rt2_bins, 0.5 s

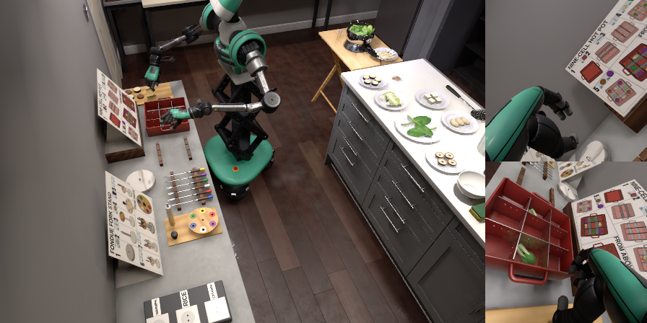R 485 -139 125, 10 -2 -99, 59 81 5, 23, tips 16 20 106, 16 74 107, 6 43 74, -10 40 66, -21 39 59. L 541 348 234, 67 0 -74, -70 34 -63, 31, tips 15 -24 124, 23 -70 125, 6 -70 125, -10 -40 66, -22 -38 59. Base. Camera 768 1719 1435, -29 -61 -74, -90 43 0

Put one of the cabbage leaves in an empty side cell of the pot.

0 134 99 128 109 102 159 193 128 128 128 128 128 128 128 128 128 128 128 128 128 128 128 128 128 128 128 128 128 172 128 128 128 128 128 128 128 128 128 128 128 128 128 128 128 128 128 128
